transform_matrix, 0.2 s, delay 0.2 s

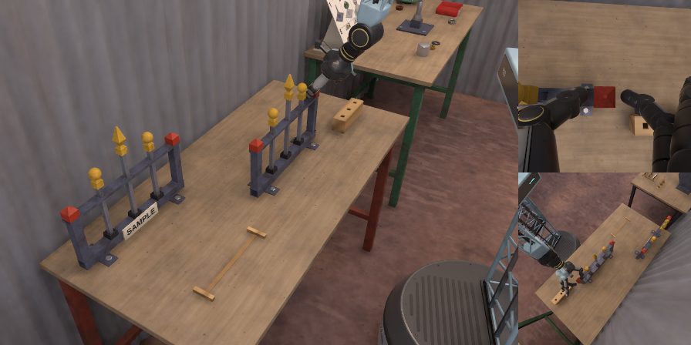R 667 -316 203, 52 -21 -83, -34 -94 3, 45, tips 0 -35 176, 30 112 167, 0 33 178, -30 116 164. Base. Camera 519 1135 964, 18 -77 -61, -97 -23 0
matrix: 0.788 -0.337 0.515 0.667 -0.265 -0.941 -0.212 -0.316 0.556 0.030 -0.831 0.203; gripper: 0.045; thumb: 0.000 -0.035 0.176; index: 0.030 0.112 0.167; middle: 0.000 0.033 0.178; ring: -0.030 0.116 0.164
base: 0.000 0.000 0.000

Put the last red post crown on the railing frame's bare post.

matrix: 0.782 -0.318 0.536 0.657 -0.243 -0.948 -0.207 -0.321 0.574 0.032 -0.818 0.241; gripper: 0.046; index: 0.030 0.119 0.161; middle: 0.000 0.034 0.178; ring: -0.030 0.125 0.157
